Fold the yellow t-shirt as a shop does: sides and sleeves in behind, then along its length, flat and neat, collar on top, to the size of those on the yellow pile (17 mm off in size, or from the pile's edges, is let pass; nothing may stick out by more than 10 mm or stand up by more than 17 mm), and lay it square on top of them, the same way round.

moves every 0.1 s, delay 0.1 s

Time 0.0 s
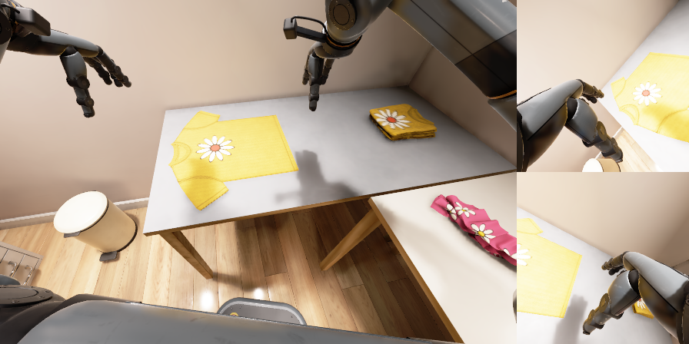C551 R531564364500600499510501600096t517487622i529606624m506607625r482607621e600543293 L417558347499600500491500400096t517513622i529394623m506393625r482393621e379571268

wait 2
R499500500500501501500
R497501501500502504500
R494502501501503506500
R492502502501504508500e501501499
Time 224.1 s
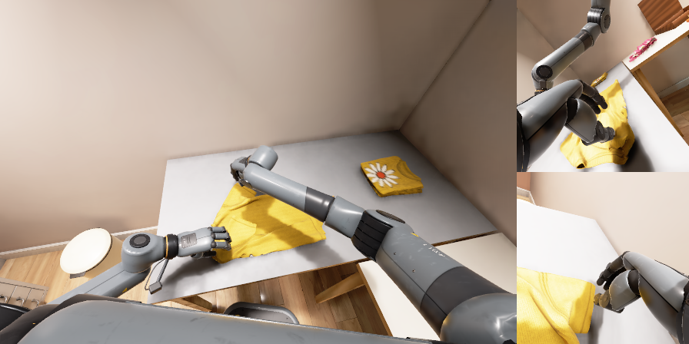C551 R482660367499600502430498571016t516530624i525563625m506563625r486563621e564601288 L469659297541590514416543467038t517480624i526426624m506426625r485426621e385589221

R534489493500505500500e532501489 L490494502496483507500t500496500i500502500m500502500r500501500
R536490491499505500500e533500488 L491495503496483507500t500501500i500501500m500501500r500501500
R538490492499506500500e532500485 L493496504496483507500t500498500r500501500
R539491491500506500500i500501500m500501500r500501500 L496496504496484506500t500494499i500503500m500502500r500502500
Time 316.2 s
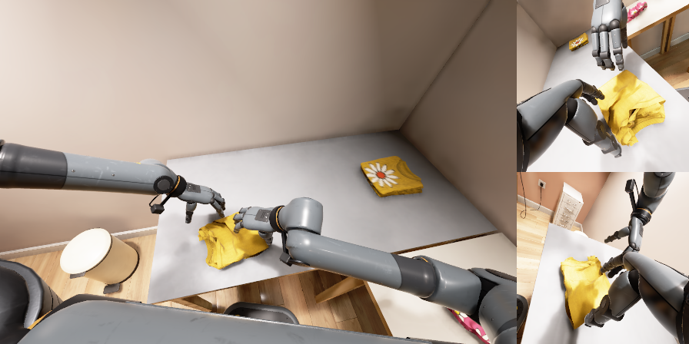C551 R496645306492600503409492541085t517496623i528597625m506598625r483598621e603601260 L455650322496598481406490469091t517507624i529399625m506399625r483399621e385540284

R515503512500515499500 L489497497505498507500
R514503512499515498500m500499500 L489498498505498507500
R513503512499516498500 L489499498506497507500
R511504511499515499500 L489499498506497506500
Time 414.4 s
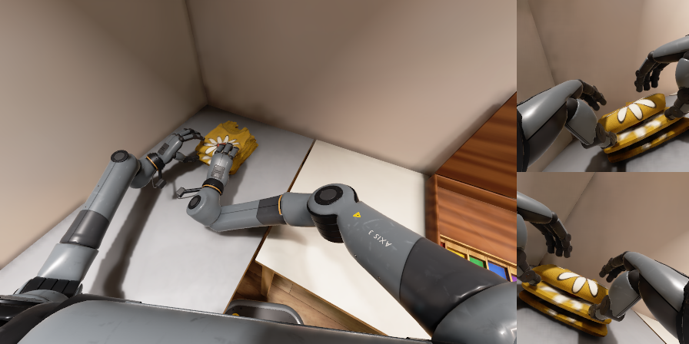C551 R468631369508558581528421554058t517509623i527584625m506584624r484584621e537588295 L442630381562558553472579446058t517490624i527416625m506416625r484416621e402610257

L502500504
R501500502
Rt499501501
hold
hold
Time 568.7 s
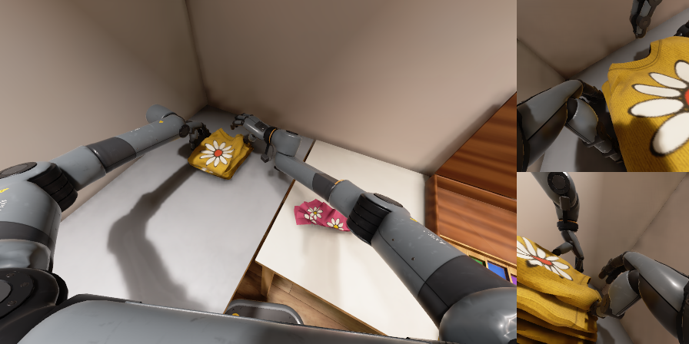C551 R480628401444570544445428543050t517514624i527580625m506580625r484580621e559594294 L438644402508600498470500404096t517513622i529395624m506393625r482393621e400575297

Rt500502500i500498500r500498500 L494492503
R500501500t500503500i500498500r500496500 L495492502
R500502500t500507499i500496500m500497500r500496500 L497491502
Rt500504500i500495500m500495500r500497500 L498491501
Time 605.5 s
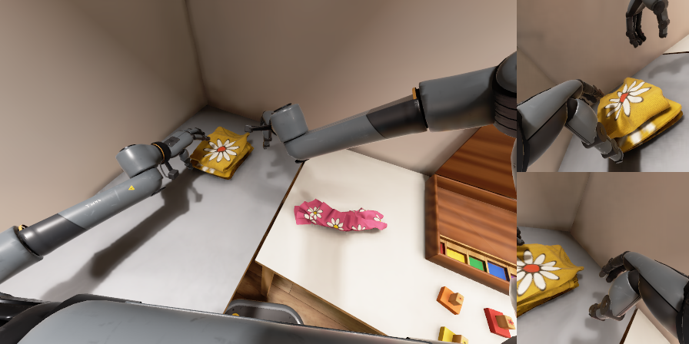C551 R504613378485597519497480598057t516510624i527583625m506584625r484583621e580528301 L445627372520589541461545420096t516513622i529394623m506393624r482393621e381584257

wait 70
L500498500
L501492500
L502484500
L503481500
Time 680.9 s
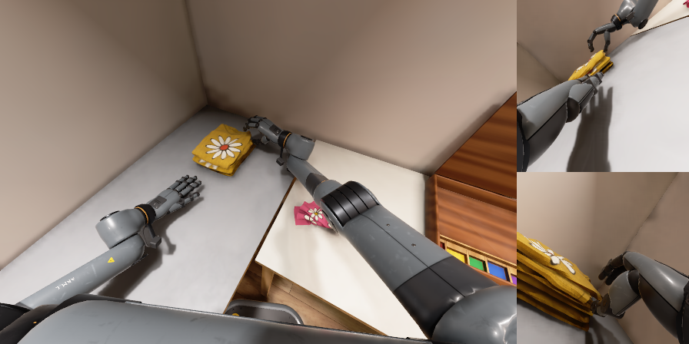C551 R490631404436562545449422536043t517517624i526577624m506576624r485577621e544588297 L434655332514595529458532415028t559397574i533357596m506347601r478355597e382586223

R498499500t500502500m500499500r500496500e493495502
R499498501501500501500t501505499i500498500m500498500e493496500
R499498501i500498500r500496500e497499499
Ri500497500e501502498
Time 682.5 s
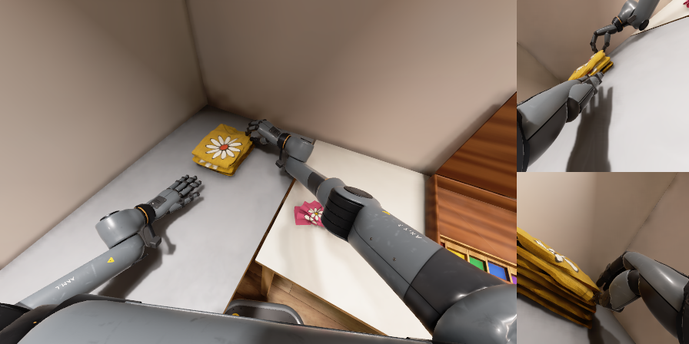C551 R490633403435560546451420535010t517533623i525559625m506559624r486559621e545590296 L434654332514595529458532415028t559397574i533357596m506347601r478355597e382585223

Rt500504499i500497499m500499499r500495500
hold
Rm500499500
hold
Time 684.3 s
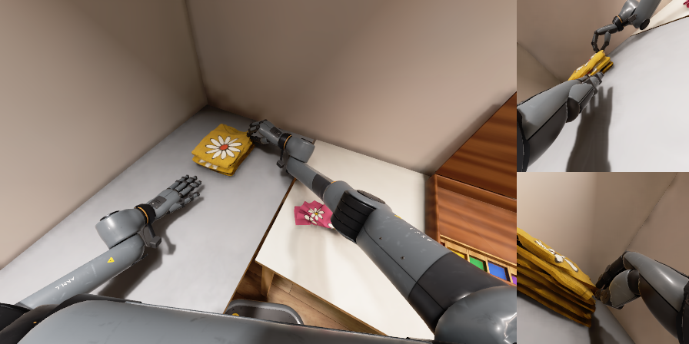C551 R491633403435561546451420535000t517539623i524555624m506555624r487551621e550592295 L434654332514595529458532415028t559397574i533357596m506347601r478355597e382585223

R503500498t500503499i500497499m500499500r500499500
R502501498m500499500r500499500
R502501499m500499500
R502500499
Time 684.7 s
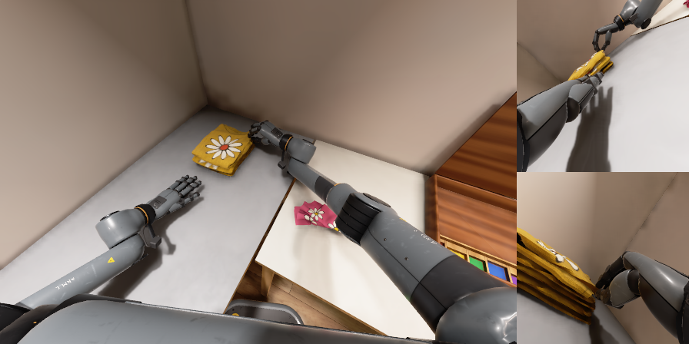C551 R492633402435560546451420535000t517539623i524555624m506554624r487550621e553594294 L434655332514595529458532415028t559397574i533357596m506347601r478355597e382586223

Rr500499500
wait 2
Rt501504499i500496499m500499500
Rt502509497i499494498m500498499
Rt502513495i499491497m500497498
hold
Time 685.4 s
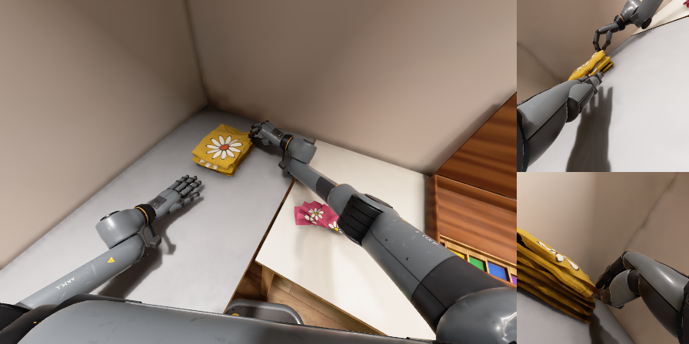C551 R493633402435560546451420535000t516540623i524554624m506552624r487549621e554594294 L434655332514595529458532415028t559397574i533357596m506347601r478355597e382586223

Rm500498499
R501500499
R502500499
R502500499
R502499498
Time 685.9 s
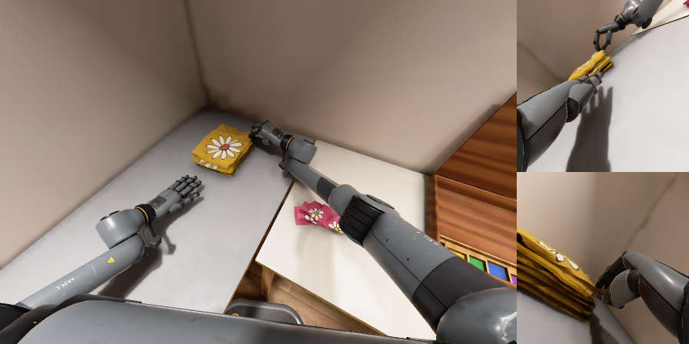C551 R493633402435561546450420535000t515541622i524555625m506551623r487549621e555594294 L434655332514595529458532415028t559397574i533357596m506347601r478355597e382586223

R503500498
R503500498
R503500498
hold
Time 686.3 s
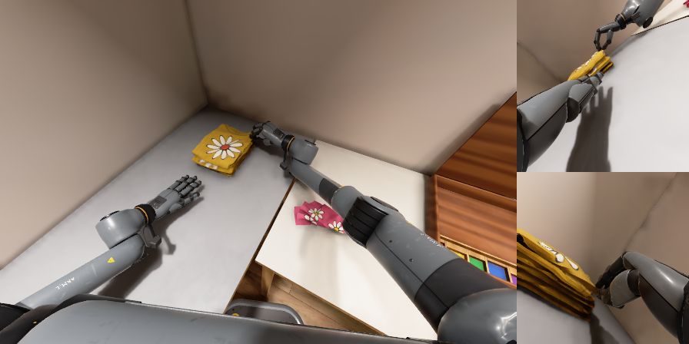C551 R494633401435560546451420535000t515541622i524555625m506551623r487549621e558595293 L434655332514595529458532415028t559397574i533357596m506347601r478355597e382586223

hold
hold
R499499501t503511496
R498497502t502507498i500495498m500501501r500503500
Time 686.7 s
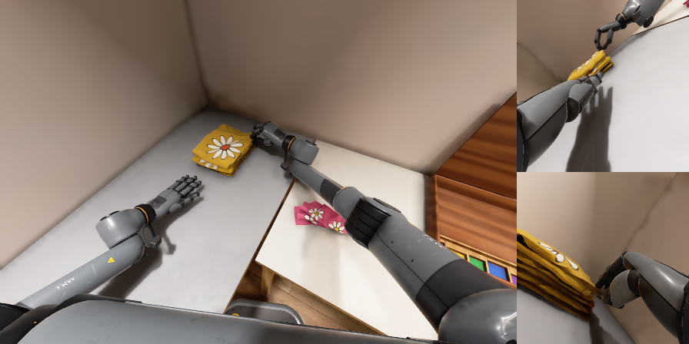C551 R494633401435560546451420535000t515541622i524555625m506551623r487549621e558596293 L434655332514595529458532415028t559397574i533357596m506347601r478355597e382586223

R497497502t502497500i500502499m500507501r499508500
R498497501t501494502i500503500m500507502
R498497501t501487502i501509500m500510501r499512500
Rt500492502i500505501m500504501r500505500
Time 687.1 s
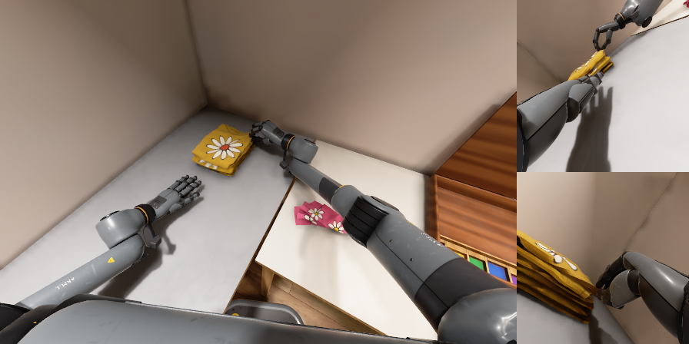C551 R493632401435560546451420535000t517540622i524556624m506556624r487555621e558595293 L434655332514595529458532415028t559397574i533357596m506347601r478355597e382586223

R499498500t500492500i501508500m500507500r499508500
Rt500499500i500501500m500502500r500502500
R500499500t500494500i501506500m500507500r499507500
R500499500t500493500i501507500m500507500r499507500
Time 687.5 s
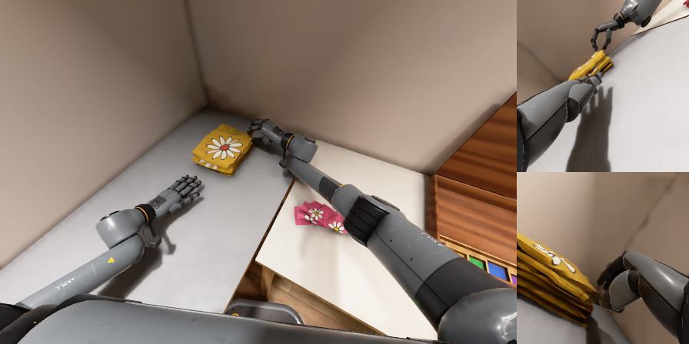C551 R493631402435560546451420535017t517530624i525564625m506564625r486564621e558595293 L434655332514595529458532415028t559397574i533357596m506347601r478355597e382586223

hold
hold
Ri500501500
Rt500499500i500501500m500501500r500501500
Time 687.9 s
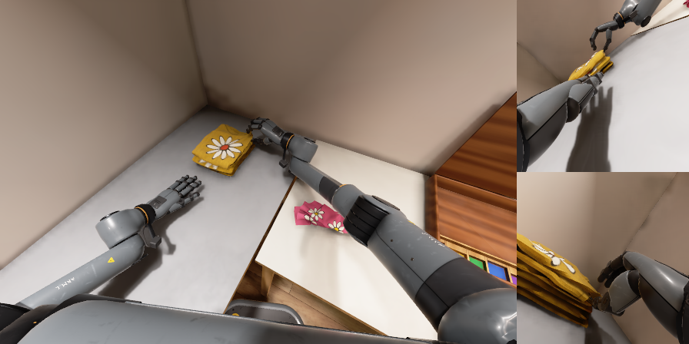C551 R493631402435560546451420535031t516523624i526571625m506570625r485571621e558595293 L434655332514595529458532415028t559397574i533357596m506347601r478355597e382586223

R502500499t500497500i500503500m500503500r500503500
R503499498t500498500i500502500m500502500r500502500
R504499496t500495500i500505500m500505500r500505500
R506499495499500499500t500498500i500501500m500502500r500502500
R508500494t500494500i501505500m500506500r499506500
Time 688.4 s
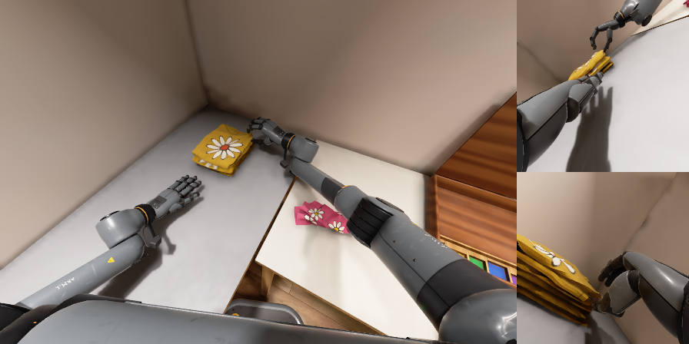C551 R494631401435561546450420535036t516521624i526574625m506573625r485573621e560596293 L434655332514595529458532415028t559397574i533357596m506347601r478355597e382586223

R508500493t500498500i500501500m500502500r500501500
R508499492t500494500i501506500m500506500r499505500
R508499492499500499500t500498500i500501500m500501500r500501500
R509500492t500495500i500505500m500504500r500505500
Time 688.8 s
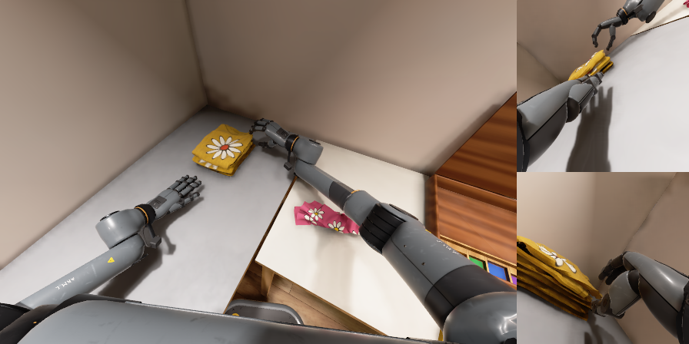C551 R497631398436562546450421536045t516516624i526577625m506578625r485577621e567598290 L434655332514595529458532415028t559397574i533357596m506347601r478355597e382586223

R509500491t501498500i500501500m500501500r500502500
R509500490t501496500i500504500m500504500r500504500
R508500489t500498500i500502500m500502500r500502500
R508499489499500499500t500497500i500504500m500503500r500503500
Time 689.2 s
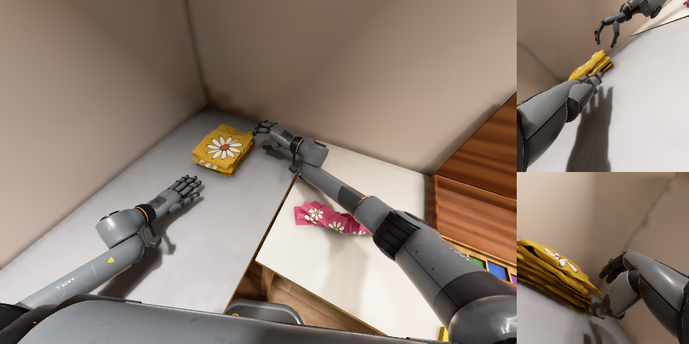C551 R501631394437563545449422536052t517512624i527581625m506581625r484581621e574600286 L434655332514595529458532415028t559397574i533357596m506347601r478355597e382586223

R509500488i500502500
R510500487500499499500t500497500i500502500m500503500r500503500
R510501486i500502500
R510500485499499500500
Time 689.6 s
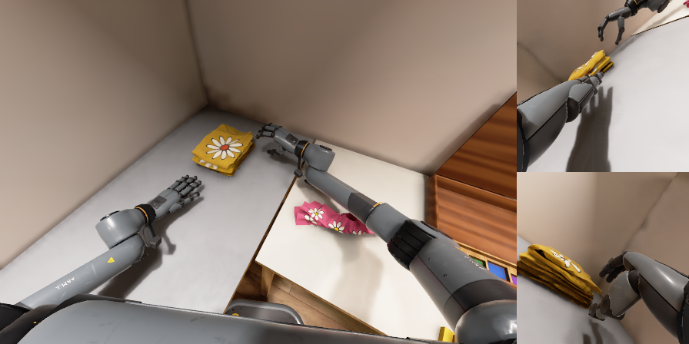C551 R505631389437564545448423537058t517509624i527584625m506584625r484584621e581601282 L434655332514595529458532415028t559397574i533357596m506347601r478355597e382586223

R510500485499499500500
R511500484500499499500
R511500485500499499500
R507500491
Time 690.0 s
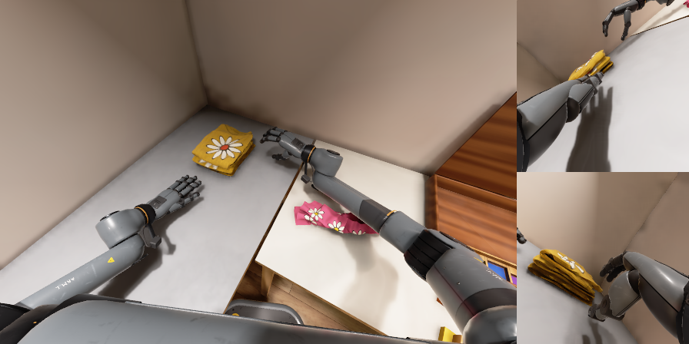C551 R510631382437565544447424537061t517508624i527586625m506586625r484586621e588602277 L434655332514595529458532415028t559397574i533357596m506347601r478355597e382586223

R502500497
hold
hold
R501493496498501499500t500497500i500502500m500503500r500503500 L499494496500499500500
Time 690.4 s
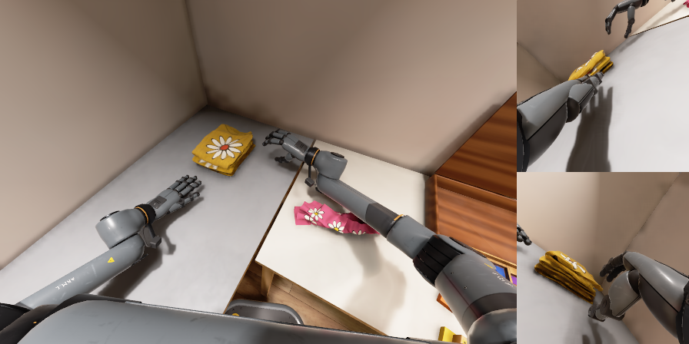C551 R512631380437565543446424537061t517508624i527586625m506586625r484586621e591602275 L434655332514595529458532415028t559397574i533357596m506347601r478355597e382586223

R502486491497502498500i500503500 L498488493501498499500
R503483489498502498500t500496500i500504500m500504500r500504500 L498486492501497499500
R503484489498501498500 L498486492501497500500
R502484490497501498500t500496500i500504500m500504500r500504500 L498486492501497500500
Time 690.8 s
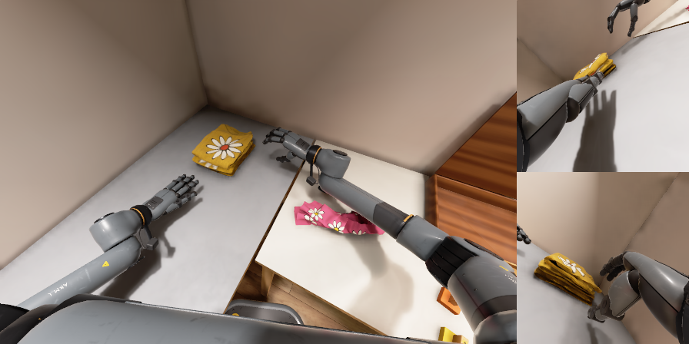C551 R512627377440568543445426540067t517505624i527588625m506589625r484589621e596599273 L434651330514594530461534414028t559397574i533357596m506347601r478355597e383584219

R502483490497502497500 L498487492501497500500
R503483490498502497500t500495500i500504500m500504500r500504500 L498486492501497500500
R503483489498502498500 L498486492501498499500
R503483490498502498500t500496500i500504500m500504500r500504500 L499486493501498499500
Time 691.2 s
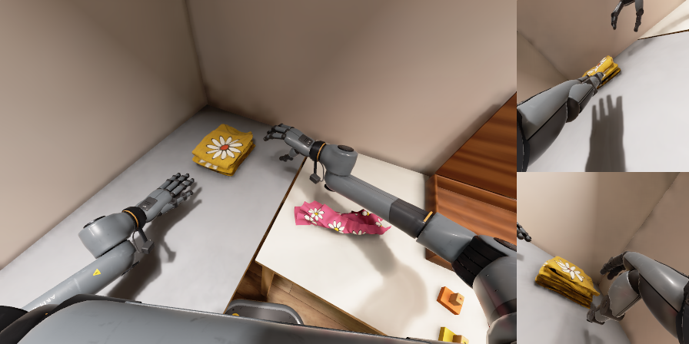C551 R514620372444572541444430544075t517501624i528592625m506593625r483593621e604593271 L433644326513594532465535413028t559397574i533357596m506347601r478355597e384582212

R502484490497501498500t500497500 L498487493501497500500
R502484490497501498500t500496500i500504500m500504500r500504500 L498487493501497500500
R503483490498502498500i500503500m500503500r500503500 L498486492501497500500
R503484490497502498500t500497500i500504500m500504500r500504500 L498486492501497500500
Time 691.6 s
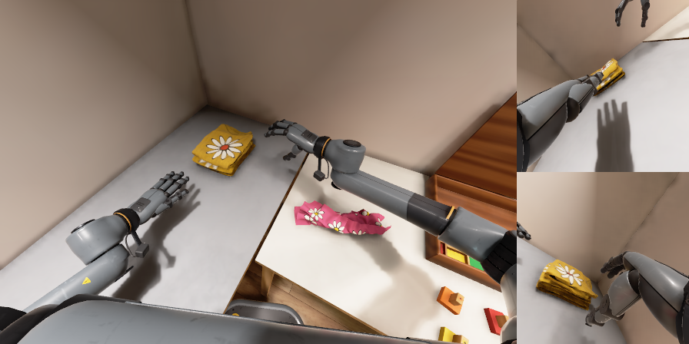C551 R515613368447575540443434548084t516496624i528597625m506597625r483597621e610585270 L432638323512593534468537412028t559397574i533357596m506347601r478355597e386580207

R503483490497502498500t500497500m500504500r500504500 L498486492502497499500e503491488
R503484490497502497500t501497499i500503500m500504500r500504500 L498486492e504491488
R502484490498501497500t501497500i500502500m500503500 L498487492501498500500e505492487
R502483490498501498500t500496499i500503499m500504500r500503499 L498486492501497500500
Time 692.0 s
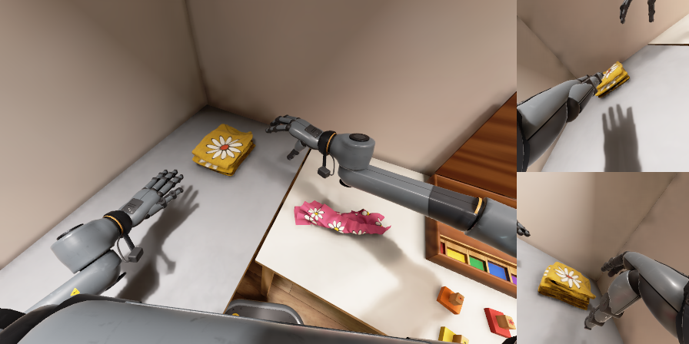C551 R516606364451578539442438553093t516492623i529602625m506601625r483602622e615574270 L431632320512592537472539412028t559397574i533357596m506347601r478355597e387576201

R503484489497502498500t500498500i500501500m500502500 L498486492501497499500
R503484489497502498500t500497499i500503499m500504500r500504500 L498486493501497500500e499484493
R502484491498501498500 L498488494501497500500e493478498
R501490495498501498500 L499493496e494483500
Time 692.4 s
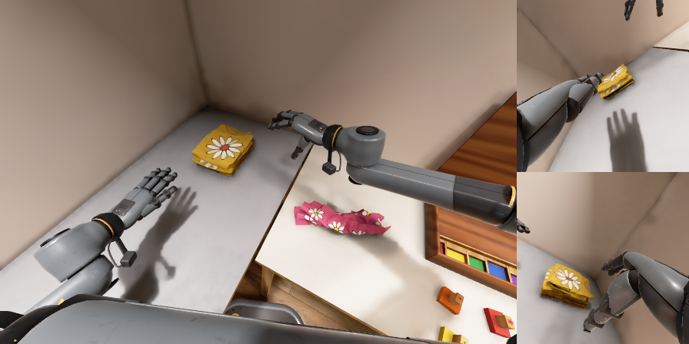C551 R518599359455581537442442557096t517489623i529604624m506605625r482605621e619563269 L430626317510592539476540412028t559397574i533357596m506347601r478355597e389571196

R500497498499500499500
hold
hold
hold
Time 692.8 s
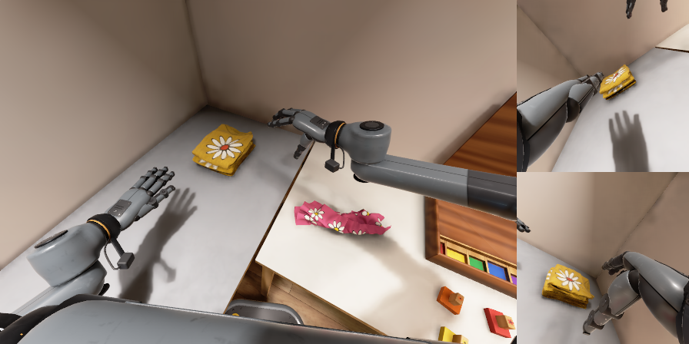C551 R518597358456582536441444558096t517487622i529606624m506607625r482607621e620558269 L430624316510591539477541411028t559397574i533357596m506347601r478355597e388567196

hold
R500500500
hold
hold
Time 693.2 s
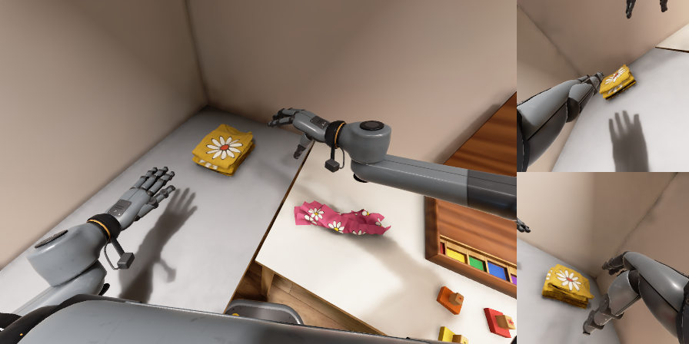C551 R518597358456582536441444558096t517487622i529606624m506607625r482607621e620558269 L430624316510591539477541411028t559397574i533357596m506347601r478355597e388567196

hold
hold
hold
hold
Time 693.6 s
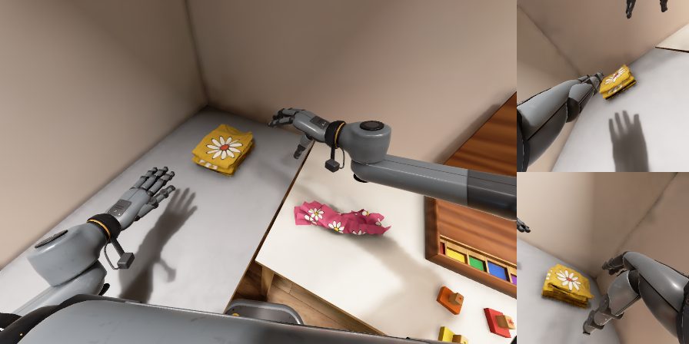C551 R518597358456582536441444558096t517487622i529606624m506607625r482607621e620558269 L430624316510591539477541411028t559397574i533357596m506347601r478355597e388567196

done
